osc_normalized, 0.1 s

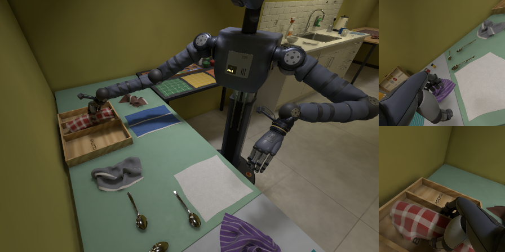R 563 -715 70, 35 -14 -93, -37 -93 0, 52, tips 16 3 124, 21 71 126, 4 70 124, -13 68 122, -27 69 109. L 482 251 188, 17 0 -99, -95 27 -16, 60, tips 15 -10 124, 21 -84 126, 4 -84 125, -12 -84 121, -27 -87 109. Base. Camera 1030 285 732, -67 -42 -61, -54 84 2

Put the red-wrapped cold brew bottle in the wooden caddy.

[0.007, 0.003, -0.027, 0.000, 0.000, 0.000, 0.22, 0.000, 0.000, 0.000, 0.000, 0.000, 0.000, 0.000, 0.000, 0.000, 0.000, 0.000, 0.000, 0.000, 0.000, 0.000, 0.000, 0.000, 0.000, 0.000, 0.000, 0.000, -0.25, 0.000, 0.000, 0.000, 0.000, 0.000, 0.000, 0.000, 0.000, 0.000, 0.000, 0.000, 0.000, 0.000, 0.000, 0.000, 0.000, 0.000, 0.000]
